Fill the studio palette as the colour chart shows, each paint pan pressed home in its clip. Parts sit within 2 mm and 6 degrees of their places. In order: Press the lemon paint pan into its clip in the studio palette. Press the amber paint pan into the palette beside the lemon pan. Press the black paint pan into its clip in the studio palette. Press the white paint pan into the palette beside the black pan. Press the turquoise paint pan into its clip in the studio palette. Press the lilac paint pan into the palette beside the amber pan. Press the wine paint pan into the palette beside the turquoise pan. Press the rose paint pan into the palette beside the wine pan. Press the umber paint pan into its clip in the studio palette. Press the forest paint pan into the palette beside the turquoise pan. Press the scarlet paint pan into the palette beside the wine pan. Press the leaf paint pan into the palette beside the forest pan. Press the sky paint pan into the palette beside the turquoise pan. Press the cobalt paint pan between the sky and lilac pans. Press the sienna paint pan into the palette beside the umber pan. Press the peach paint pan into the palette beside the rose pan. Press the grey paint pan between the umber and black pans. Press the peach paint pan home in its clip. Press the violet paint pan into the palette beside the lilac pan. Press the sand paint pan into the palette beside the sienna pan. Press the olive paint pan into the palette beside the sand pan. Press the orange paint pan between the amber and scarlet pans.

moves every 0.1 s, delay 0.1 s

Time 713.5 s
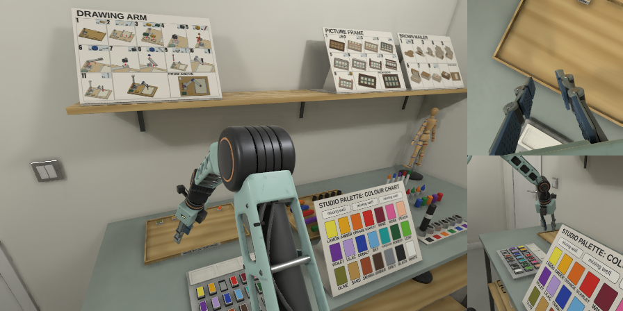C523 R452644405464591520550501587039e509530320

R482502541501519501500
R481503541501519500500
R481502541501519500500
R481503540502519501500
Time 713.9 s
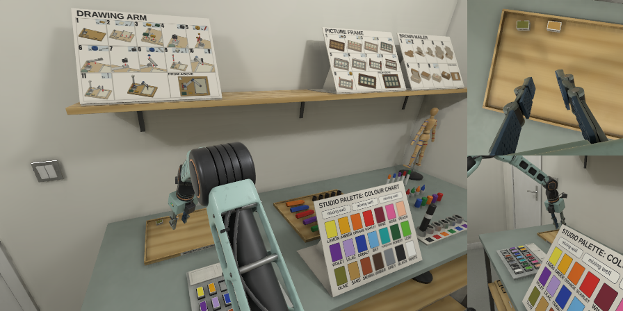C523 R445645423471591530573500569039e496539325

R482505540502519501500
R481506541501519501500
R481508540501518501500
R484515535502513500500
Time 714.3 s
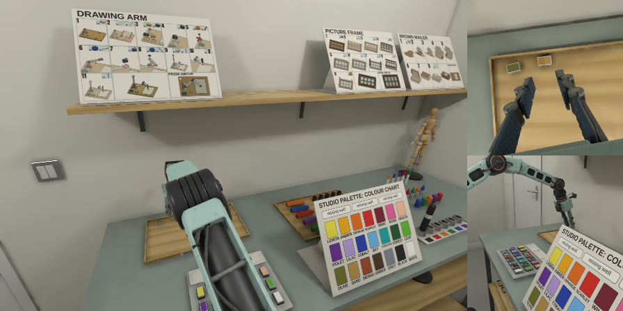C523 R437647440480591537589501546039e483556332

R487521528502508500500
R493520517501504501500
R498516507
R499510502
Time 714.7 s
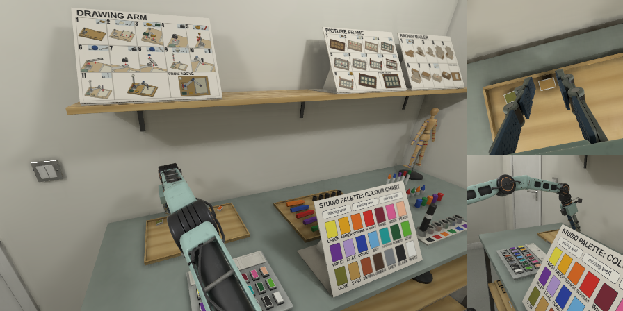C523 R433655449484590540593501536039e479580340

R500508501501500500500
R500507501
R500505500
hold
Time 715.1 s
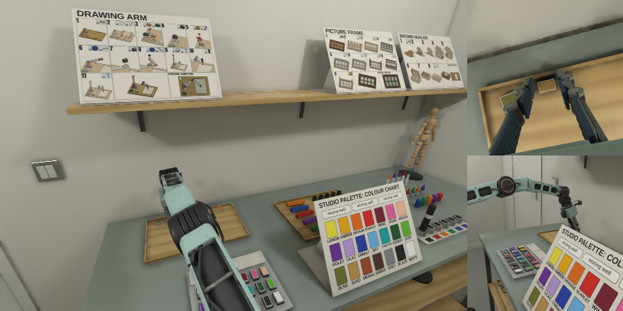C523 R433658450484590541593500536039e479581341

hold
hold
hold
R500500500500500500496
hold
